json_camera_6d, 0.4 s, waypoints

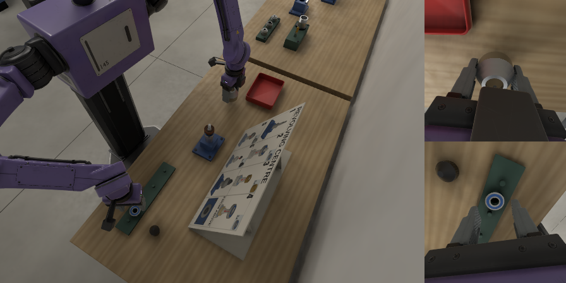R -243 196 759, -3 52 85, -100 2 -5, 52. L 75 -192 1013, -3 52 85, -60 67 -43, 57. Base. Camera 809, 3 -52 -85
{"right": {"position": [-0.243, 0.196, 0.759], "rotation": [0.045, 0.853, -0.521, -0.999, 0.024, -0.048], "gripper": 0.052}, "left": {"position": [0.075, -0.192, 1.013], "rotation": [0.799, 0.525, -0.292, -0.600, 0.673, -0.433], "gripper": 0.057}, "base": [0.000, 0.000, 0.000]}

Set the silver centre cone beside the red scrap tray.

{"right": {"position": [-0.243, 0.196, 0.759], "rotation": [0.046, 0.853, -0.520, -0.999, 0.025, -0.048], "gripper": 0.052}, "left": {"position": [0.075, -0.181, 1.045], "rotation": [0.800, 0.524, -0.294, -0.600, 0.675, -0.429], "gripper": 0.047}, "base": [0.000, 0.000, 0.000]}
